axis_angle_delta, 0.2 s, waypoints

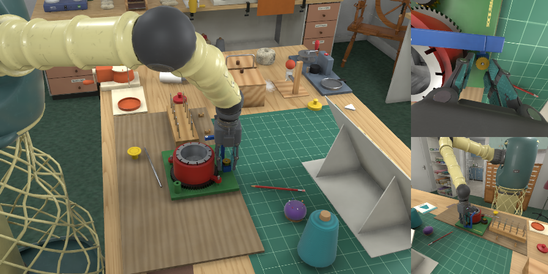R 681 -338 72, 0 0 -100, 94 -33 0, 32. Base. Camera 219 -1276 919, 31 75 -58, 92 -38 0

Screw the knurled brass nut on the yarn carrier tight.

position: 0.0 0.0 0.0; rotation: -0.01 0.30 0.95 1.0; gripper: 3.9
base: 0.0 0.0 0.0
